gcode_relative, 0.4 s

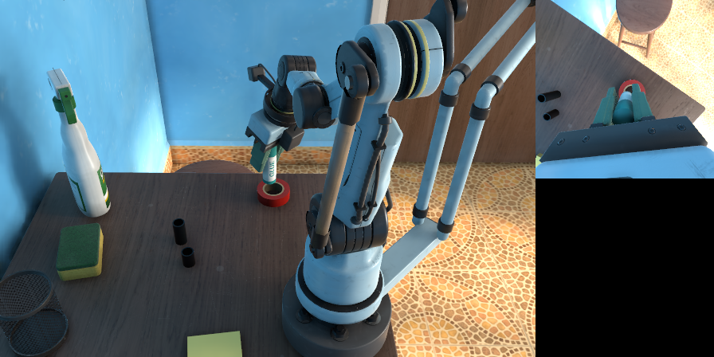R 274 -121 90, 33 0 -95, -2 -100 0, 26. Camera -268 399 670, 55 -53 -64, -70 -72 0

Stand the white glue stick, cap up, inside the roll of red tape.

G91 G1 X2.5 Y-4.2 Z-10.1 A0.0 B0.0 C0.0 S21.8
